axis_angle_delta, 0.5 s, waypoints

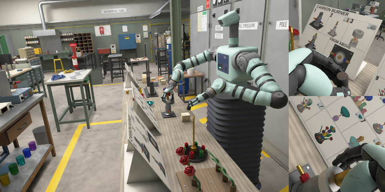R 487 6 122, 0 -1 -100, 94 34 0, 54, tips 13 6 104, 20 72 105, 5 73 105. L 411 329 200, 69 -43 -58, -52 -85 0, 12, tips 12 -25 104, 19 -49 105, 5 -49 105. Base. Camera 717 1447 629, -3 -95 -30, -100 6 -8

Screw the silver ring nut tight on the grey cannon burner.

right position: 0.0 -0.2 0.0; rotation: 0.00 0.01 1.00 62.9; gripper: 5.4; thumb: 0.0 0.1 0.0; index: 0.0 0.0 0.0; middle: 0.0 0.1 0.0
left position: 0.0 0.0 0.0; rotation: 0.43 0.65 0.63 0.1; gripper: 0.0; thumb: 0.2 -1.5 -0.5; index: -0.1 0.6 -0.2; middle: 0.0 0.7 -0.3
base: 0.0 0.0 0.0
